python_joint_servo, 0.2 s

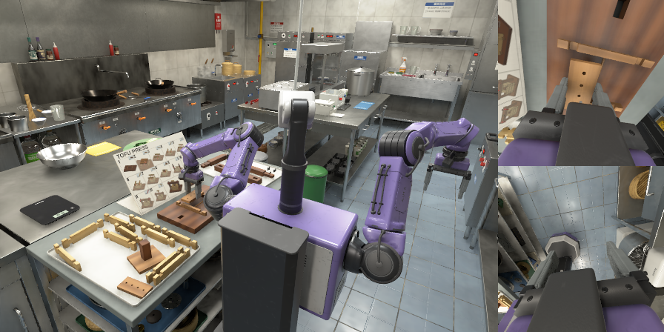R joints 153 -7 -29 77 49 -99 4, 528 -363 298, 0 0 -100, 0 -100 0, 94. L joints 123 5 -68 102 80 -74 -70, 328 602 75, 0 0 -100, 2 -100 0, 49. Torso joints 679. Base. Camera -628 -271 805, 78 47 -42, 52 -85 2
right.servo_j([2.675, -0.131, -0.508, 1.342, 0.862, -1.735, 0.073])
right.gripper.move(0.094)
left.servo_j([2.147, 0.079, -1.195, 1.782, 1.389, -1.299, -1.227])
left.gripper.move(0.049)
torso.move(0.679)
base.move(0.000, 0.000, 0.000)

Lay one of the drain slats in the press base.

left.servo_j([2.139, 0.071, -1.174, 1.772, 1.393, -1.280, -1.235])
left.gripper.move(0.039)
